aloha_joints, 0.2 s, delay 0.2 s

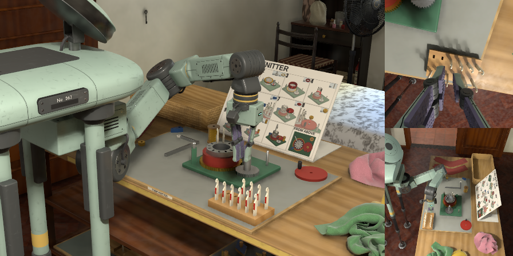R joints -21 109 61 115 59 106 64, 500 -247 162, 0 0 -100, 21 -98 0, 13. Torso joints 581. Base. Camera -648 -1124 763, 69 64 -34, 68 -73 1
[-0.372, 1.907, 1.068, 2.014, 1.035, 1.845, 1.125, 0.11, 0.581, 0.000, 0.000, 0.000]

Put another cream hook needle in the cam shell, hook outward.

[-0.358, 1.839, 1.125, 2.092, 1.105, 1.799, 1.288, 0.11, 0.580, 0.000, 0.000, 0.000]
